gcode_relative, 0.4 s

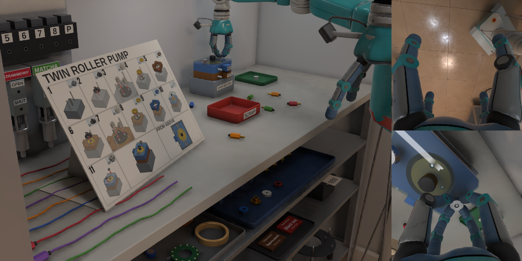R 401 -735 134, -1 -1 -100, -76 -65 1, 14, tips 0 -14 122, 14 0 122, 0 13 122, -13 0 122. L 419 280 265, 0 0 -100, 0 -100 0, 126, tips 0 73 123, 73 0 123, 0 -73 123, -73 0 123. Base. Camera 808 846 484, -18 -91 -37, -98 19 1

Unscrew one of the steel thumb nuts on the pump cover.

T1 G91 G1 X-0.1 Y-0.3 Z0.1 A0.4 B-0.1 C45.6 S0.0
T1 M100 (thumb) 0.0 3.2 -2.1
T1 M100 (index) -4.9 0.0 -3.8
T1 M100 (middle) 0.0 -4.2 -3.7
T1 M100 (ring) 4.5 0.0 -3.7
